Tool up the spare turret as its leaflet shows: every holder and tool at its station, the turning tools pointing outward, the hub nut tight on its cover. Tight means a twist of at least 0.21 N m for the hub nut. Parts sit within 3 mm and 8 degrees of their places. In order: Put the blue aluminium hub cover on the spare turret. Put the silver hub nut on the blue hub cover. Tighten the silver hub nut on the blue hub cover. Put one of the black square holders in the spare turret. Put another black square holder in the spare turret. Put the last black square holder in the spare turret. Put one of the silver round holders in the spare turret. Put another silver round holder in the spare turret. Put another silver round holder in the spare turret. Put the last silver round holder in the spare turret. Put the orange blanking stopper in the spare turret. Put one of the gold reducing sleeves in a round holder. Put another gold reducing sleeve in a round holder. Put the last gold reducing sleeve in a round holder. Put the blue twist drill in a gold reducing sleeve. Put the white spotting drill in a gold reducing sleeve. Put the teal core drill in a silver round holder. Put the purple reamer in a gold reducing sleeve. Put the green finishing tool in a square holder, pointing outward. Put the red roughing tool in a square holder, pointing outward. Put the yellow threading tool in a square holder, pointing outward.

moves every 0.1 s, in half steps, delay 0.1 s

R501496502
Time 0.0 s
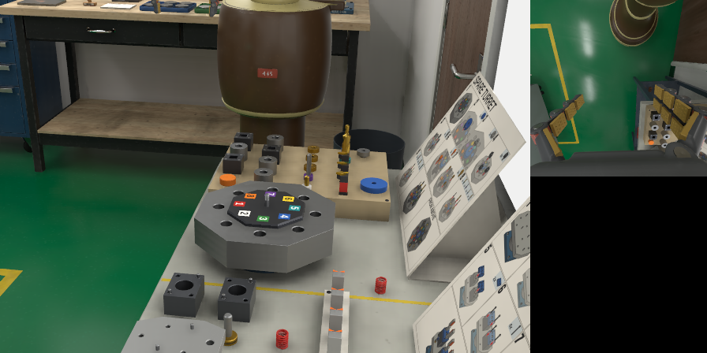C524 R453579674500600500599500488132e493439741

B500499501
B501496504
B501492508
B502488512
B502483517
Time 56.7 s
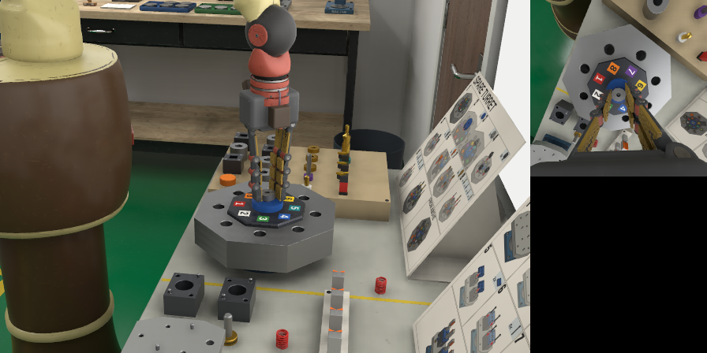C524 R507624510501600500594500535027e455471544

R498498501502616499500
R498498501500610500500
R498498501500602500500
R498498501500594500500
R498498501500588500500
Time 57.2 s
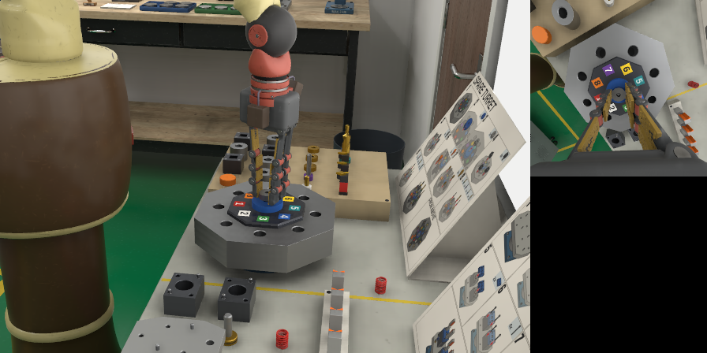C524 R507625510500600500581500442028e455471544

R500496503499576498500
R500496500499564498500
R498496501499554498500
R497496500500544500500
R496496501500532500500
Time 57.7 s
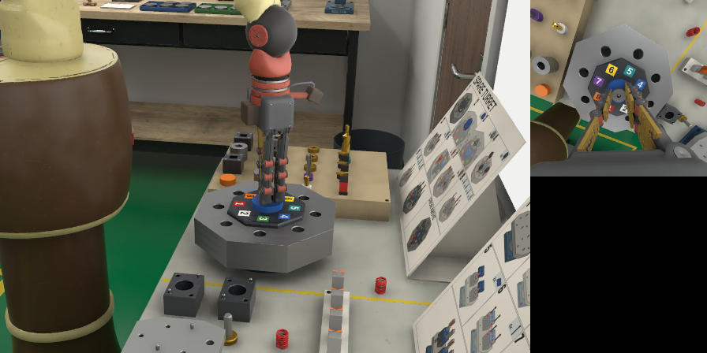C524 R508625510501600500533500406027e455471544

R496496501500522500500
R494496502500514500500
R494496502500508500500
hold
hold
R496496501500522500500
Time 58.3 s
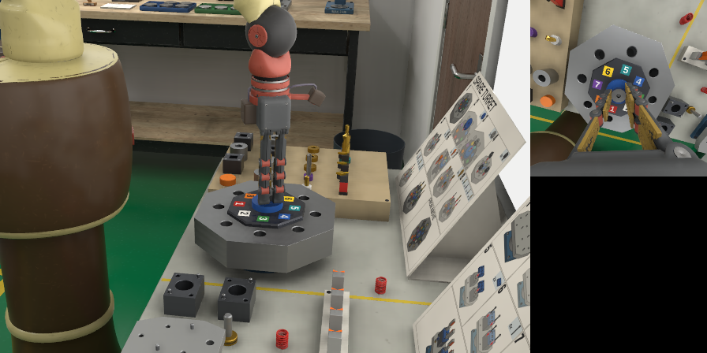C524 R508625510501600500522500402027e455471544

R496496501500538500500
R496496501500540500500
R498496501500532500500
R500496500500516500500
hold
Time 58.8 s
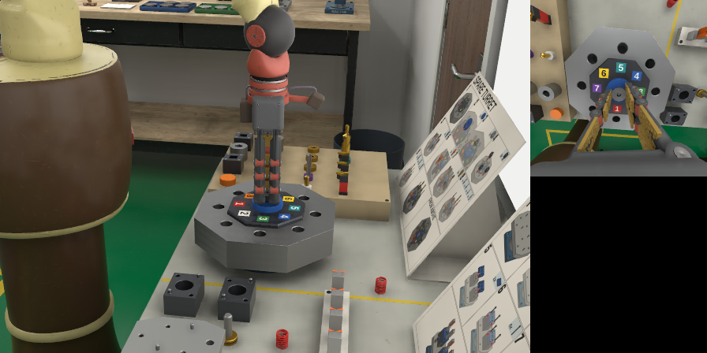C524 R507625510501600500497500400027e455471544

R500496500500502500500
hold
hold
R498496501499502498511
hold
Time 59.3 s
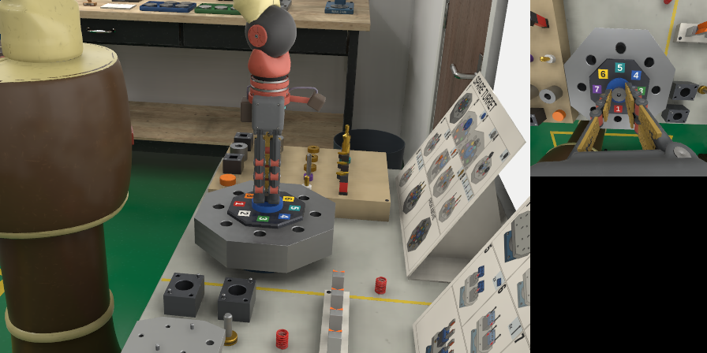C524 R507625510501600500494500400027e455471543

hold
R498496501500500500500
hold
hold
R497494502
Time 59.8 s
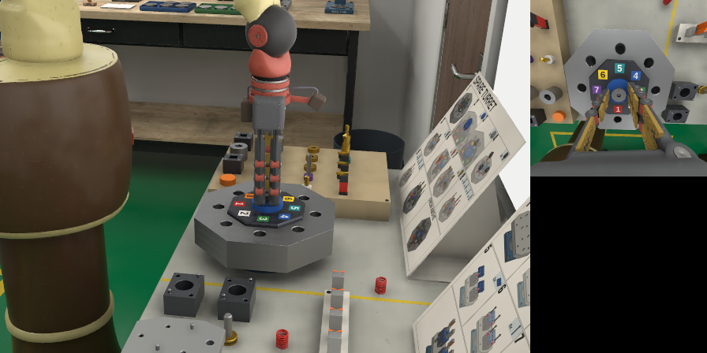C524 R508625510501600500494500400038e455471544

R497484502
R497472502
R496462505500496500500
R493462515500490500500
R488476535500478500500
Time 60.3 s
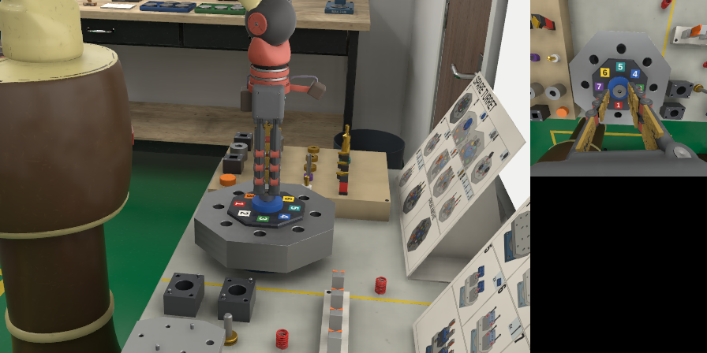C524 R507619511501600500496500400038e453467545

R483490559500464500512
R475498586500446500500
R470496604500432500500
R466496612500426500500
R466496615500426500500
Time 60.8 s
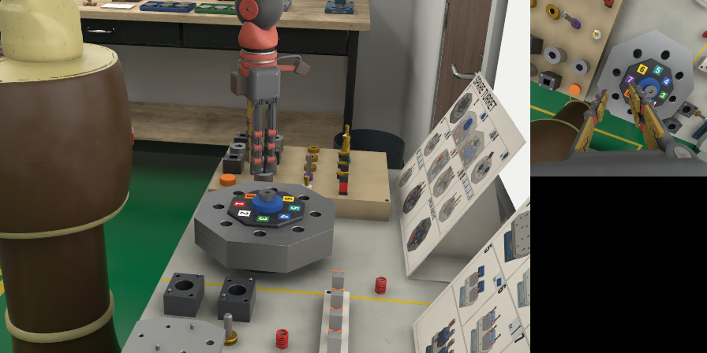C524 R502617531501600499541499409045e449461555

R466498615500424500500
R466498615503424500500
R467498613503426500500
R468498608503428500500
R471508591501440502500
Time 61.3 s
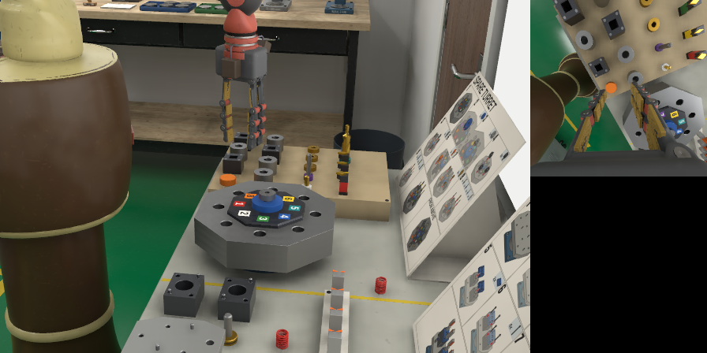C524 R494617562501600499590498456050e445456571

R479522571503454500500
R487534544503470500500
R493540522503486500500
R497538507503496500500
R500526500
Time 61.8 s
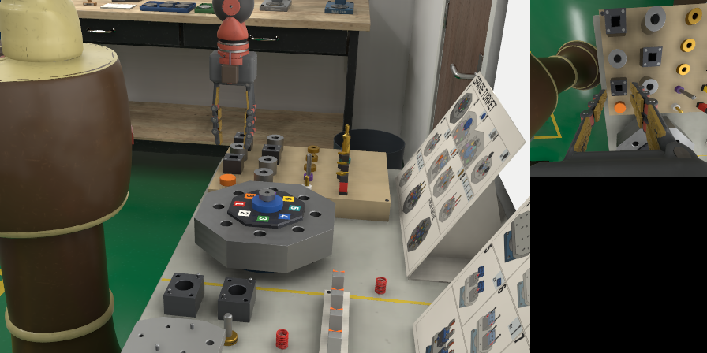C524 R490626576500600500599500486050e449459580

R496512498
hold
hold
hold
hold
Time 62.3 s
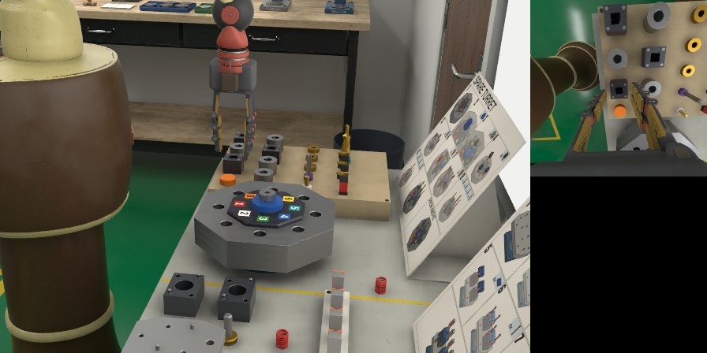C524 R490628575501600500599499486050e451462579

hold
R500498500
R499498498
R499498498
hold
hold
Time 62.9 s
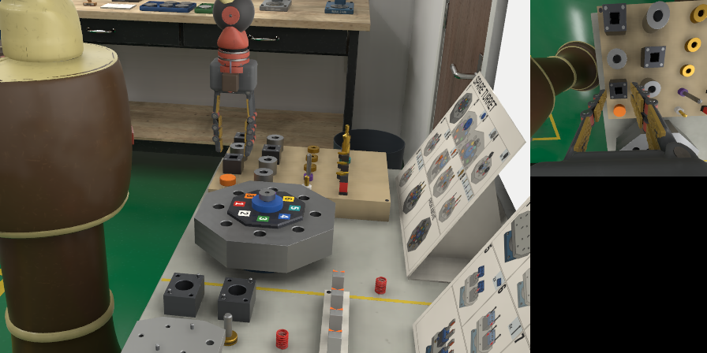C524 R490629575501600500599499486050e452462579

R497504500
R497512500
R499520498
R500524500
R497522500
R497516500499500498479
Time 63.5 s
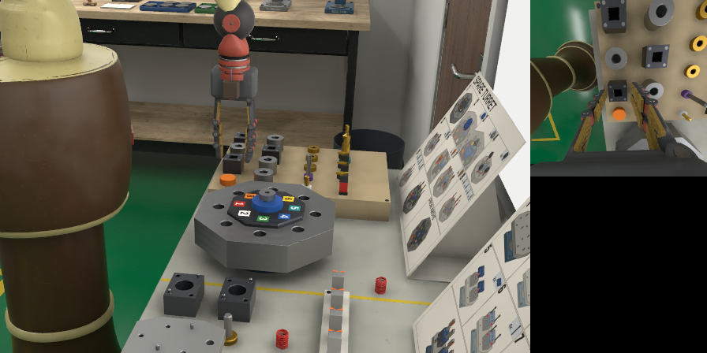C524 R490633575500600500599500486050e455466579

R499508498
hold
R498498501
R498498501
hold
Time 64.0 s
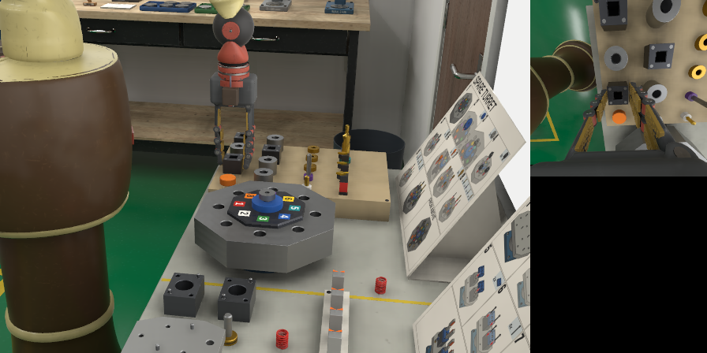C524 R490636575501600500599499486040e457468579

hold
hold
hold
R498482501
R498464501
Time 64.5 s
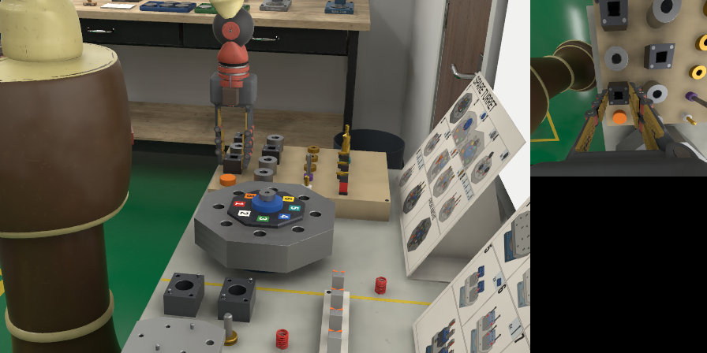C524 R490636575501600500599499486039e457468579

R497438500
R499422498
R498416494
R496424483
R496446459
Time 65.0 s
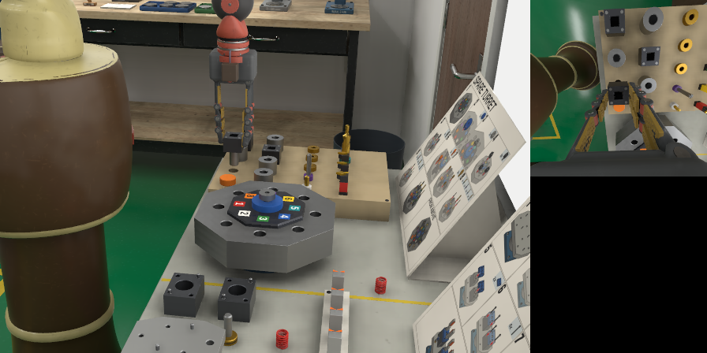C524 R490619574502600500599498486039e443454579

R496470432
R494486401
R493492378
R489494366
R488496364
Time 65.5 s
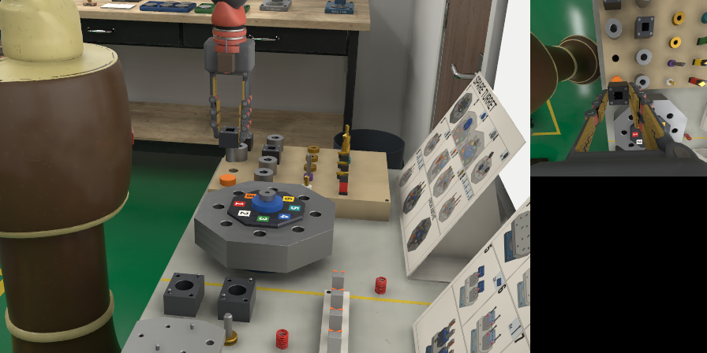C524 R489614554501600501599499486039e440453569

R489494366
R489494373
R490494392
R491496418
R494498450
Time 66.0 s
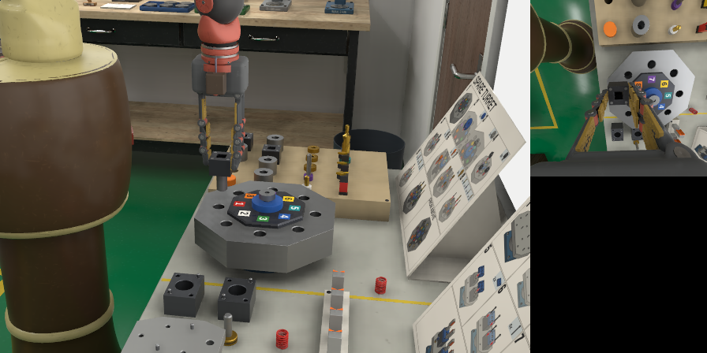C524 R486614520501600501599499486039e439456551

R496502476
R497504492
R497504500500500500500
hold
hold
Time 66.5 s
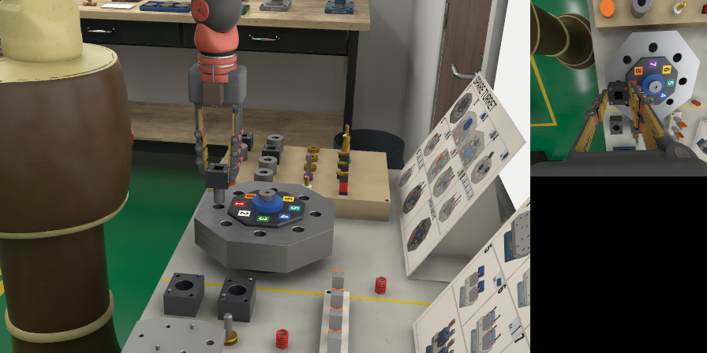C524 R486616513501600500599499486039e440459547

hold
hold
R498494501
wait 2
R497492502
hold
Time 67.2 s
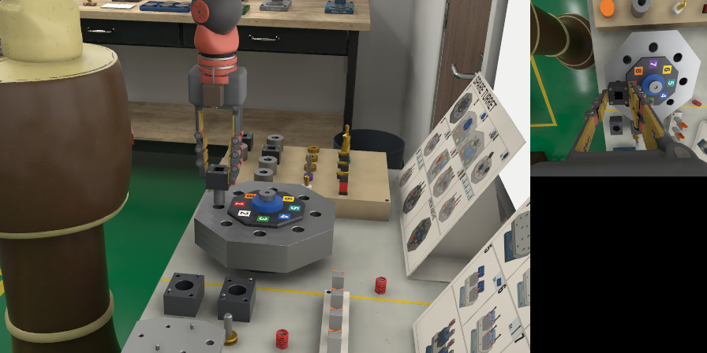C524 R486616513501600500599499486039e440459547

hold
hold
R498498501
R498502501500498500500
R497508502
R497510502
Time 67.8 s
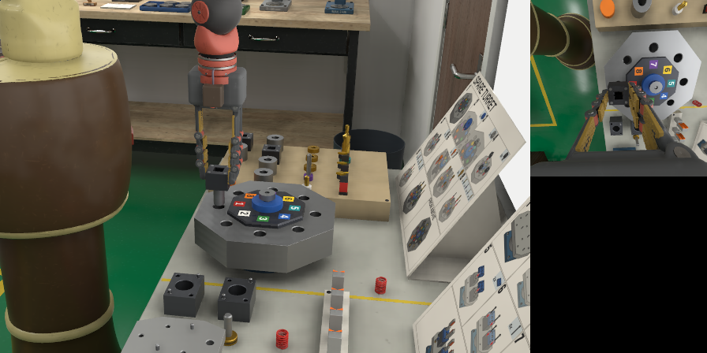C524 R486617513501600500599499487039e440459547

R498508501
hold
hold
hold
R498506501
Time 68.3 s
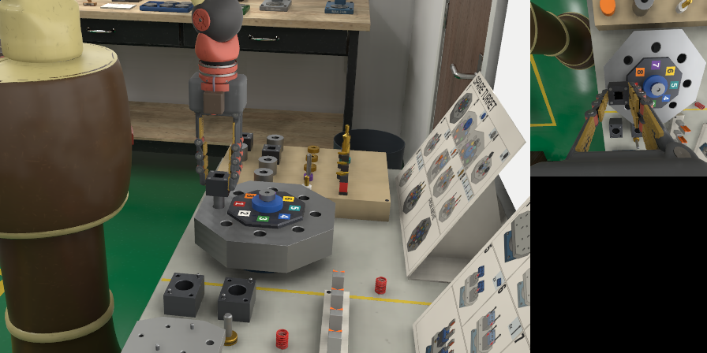C524 R486619513500600500599500487039e442461546

R498516501
R498524501
R498524501
R498520501
R498514501499500498510
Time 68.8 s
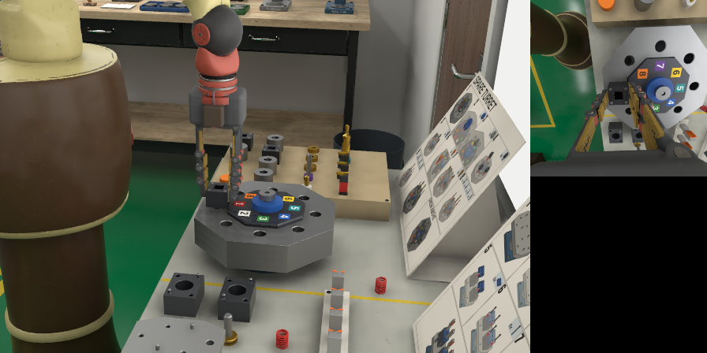C524 R486626513500600500599500487039e445465544

R498504501499500498508
hold
hold
hold
hold
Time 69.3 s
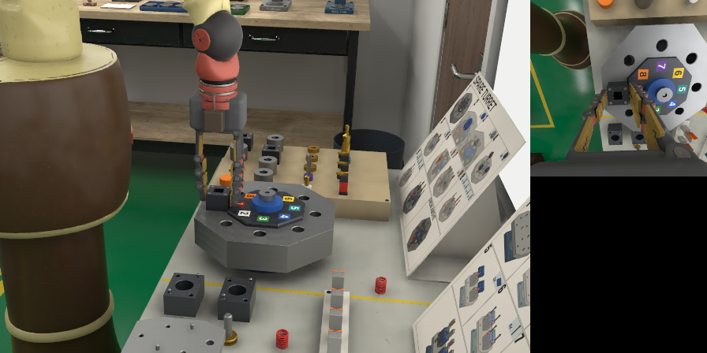C524 R486627513501600500599499487047e446466543

R495494503
R495482503
R497470502
R499462506
R503462515
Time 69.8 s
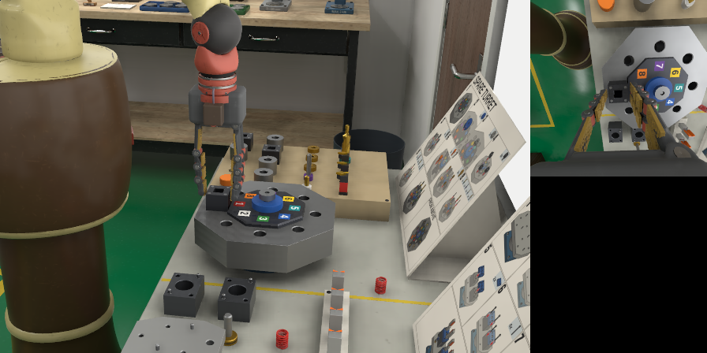C524 R486624513501600499599499487047e444464544

R508476536
R516490557501500502503
R524498583
R532496602
R532496612
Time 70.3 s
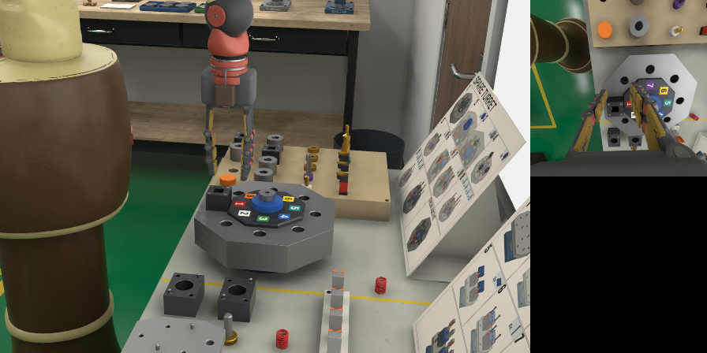C524 R491620528500600500599500487047e445460552

R532496615
R532496615
R533496614
R536496614
R536496614
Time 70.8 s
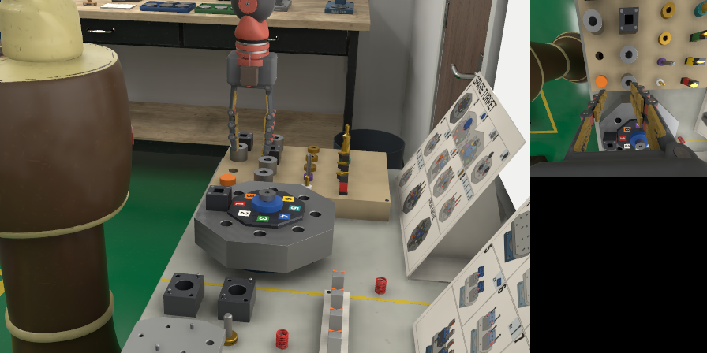C524 R501620558500600499599500487050e450459569

R533496614
R531498607
R527502591
R521510571
R513522542
